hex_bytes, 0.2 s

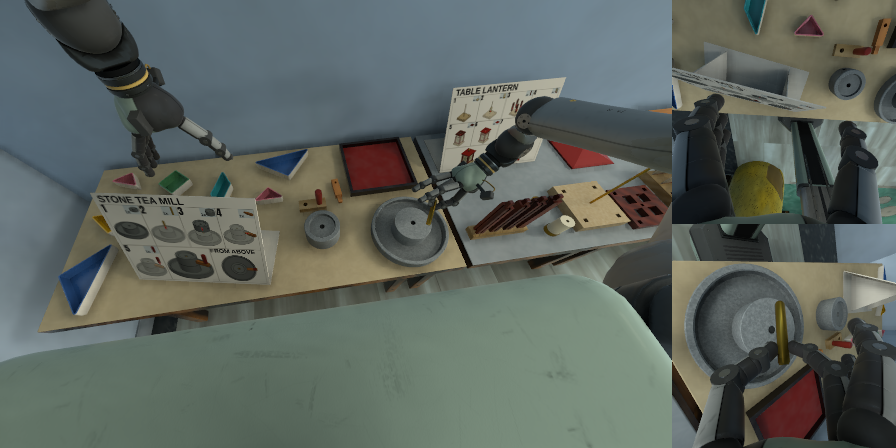R 294 583 383, -62 73 -28, -77 -63 5, 8, tips 0 -15 144, 23 78 145, 0 11 146, -23 78 145. L -303 355 346, 0 100 0, 99 0 14, 126, tips 0 76 145, 23 -74 147, 0 -74 147, -23 -74 147. Base. Camera 1546, 0 88 48, 100 0 0

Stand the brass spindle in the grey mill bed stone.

8118338238068144DFFFF800800800800800800800800800800800800800800800800800800000800800800800800800800800800800800800800800800
